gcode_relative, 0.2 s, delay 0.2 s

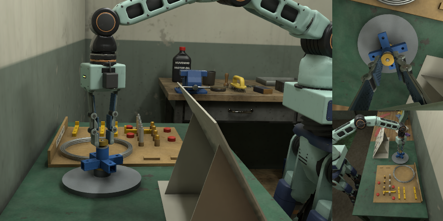R 683 181 974, 0 1 -100, -89 -46 -1, 27. Base. Camera 639 1147 1249, -11 -97 -21, -99 11 4

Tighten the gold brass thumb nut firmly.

G91 G1 X0.0 Y0.0 Z0.0 A0.0 B0.0 C0.0 S42.1
